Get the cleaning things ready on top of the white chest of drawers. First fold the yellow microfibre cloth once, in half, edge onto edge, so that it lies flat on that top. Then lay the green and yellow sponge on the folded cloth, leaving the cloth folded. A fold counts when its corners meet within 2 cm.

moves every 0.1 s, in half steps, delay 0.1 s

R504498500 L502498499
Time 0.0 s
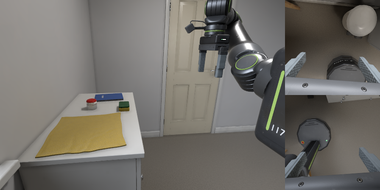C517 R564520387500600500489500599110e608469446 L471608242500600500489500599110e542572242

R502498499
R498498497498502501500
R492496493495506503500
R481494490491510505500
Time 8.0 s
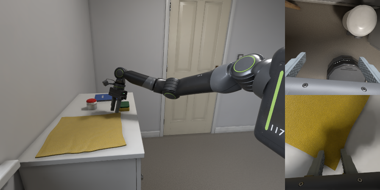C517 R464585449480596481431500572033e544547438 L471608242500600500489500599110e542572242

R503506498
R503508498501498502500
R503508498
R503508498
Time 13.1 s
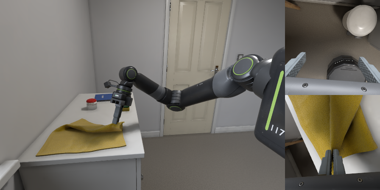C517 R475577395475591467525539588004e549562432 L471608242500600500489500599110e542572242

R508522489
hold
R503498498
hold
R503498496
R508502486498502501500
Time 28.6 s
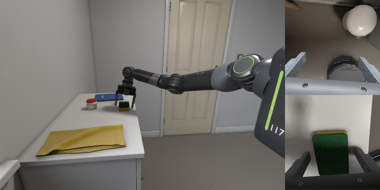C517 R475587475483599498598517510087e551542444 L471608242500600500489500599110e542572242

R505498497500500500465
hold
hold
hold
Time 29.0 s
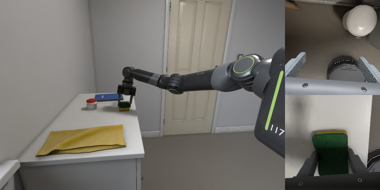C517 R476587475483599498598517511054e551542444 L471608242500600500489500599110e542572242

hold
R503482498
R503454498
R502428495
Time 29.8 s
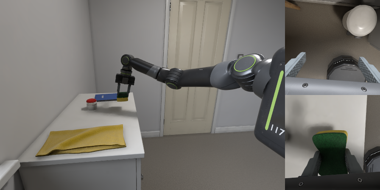C517 R473568470483599498598517510047e549536445 L471607242500600500489500599110e542572242

R463486406
R461496402
R461496402
R461496402
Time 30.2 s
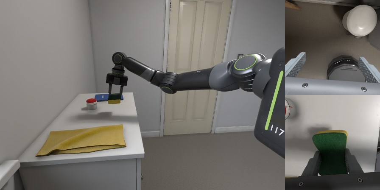C517 R464565449483599498598517510047e541540438 L471608242500600500489500599110e542572242

R461496402
R460496401
R460496401
R461496402
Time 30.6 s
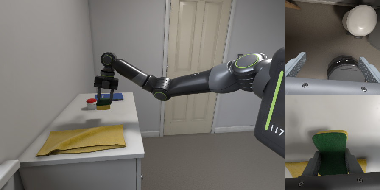C517 R455565428483599498598517510047e531544426 L471608242500600500489500599110e542572242

R461496402
R463496401
R461496402
R463500406
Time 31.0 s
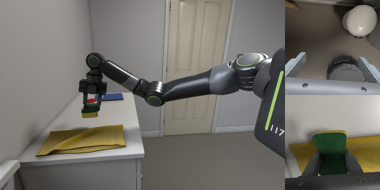C517 R445565406483599498598517510047e521545410 L471608242500600500489500599110e542572242

R465508409
R473526428
R485548458
R495560482
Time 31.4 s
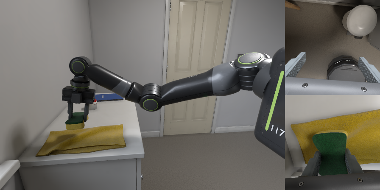C517 R438569388483599498598517511047e514544395 L471608242500600500489500599110e542572242

R500560496
R503550498
R504540500
R504524500
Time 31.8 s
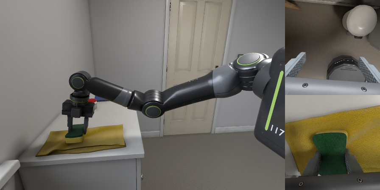C517 R437582387483599498598517510047e516550392 L471608242500600500489500599110e542572242

R504510500
hold
hold
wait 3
R504498503
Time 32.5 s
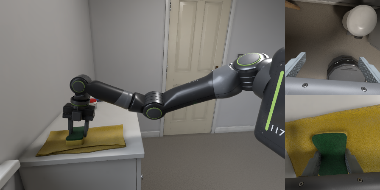C517 R437584387483599498598517511047e517552392 L471608242500600500489500599110e542572242

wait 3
R503500498500500500540
R503500498500500500540
R504498500500500500540
R504498500500500500540
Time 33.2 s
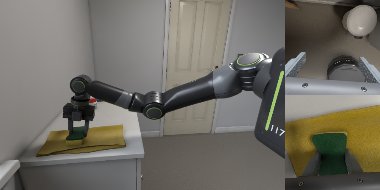C517 R437585388483599498598517511047e517552392 L471608242500600500489500599110e542572242

R504498500500500500540
R503498498500500500531
hold
hold
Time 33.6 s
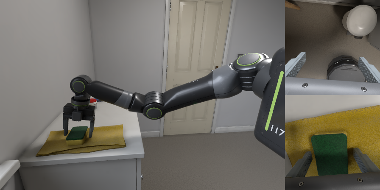C517 R437585388483599498598517511087e517552392 L471608242500600500489500599110e542572242

R503480501
R503452501
R503426498
R505412497
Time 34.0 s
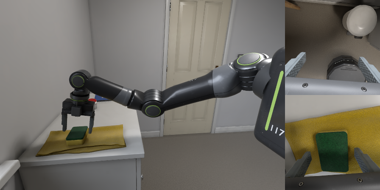C517 R437578388483599498598517511090e516550393 L471608242500600500489500599110e542572242

R503406498
R503404498
R504412500
R504430500
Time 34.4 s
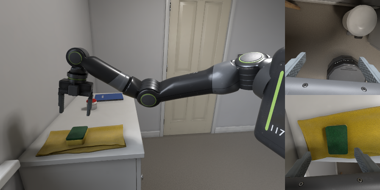C517 R437557388483599498598517511090e512539393 L471608242500600500489500599110e542572242

R504454500
hold
R503496498
hold
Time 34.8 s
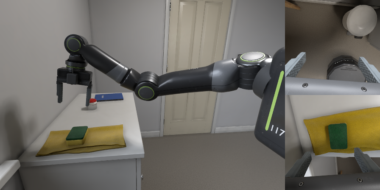C517 R437550388483599498598517511090e510532392 L471608242500600500489500599110e542572242

hold
hold
hold
hold
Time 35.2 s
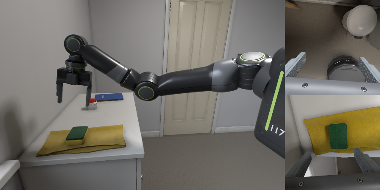C517 R437550388483599498598517511090e510532392 L471608242500600500489500599110e542572242

hold
hold
hold
hold
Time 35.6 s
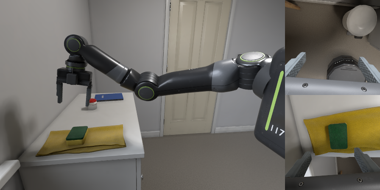C517 R437550388483599498598517511090e510532392 L471608242500600500489500599110e542572242

done
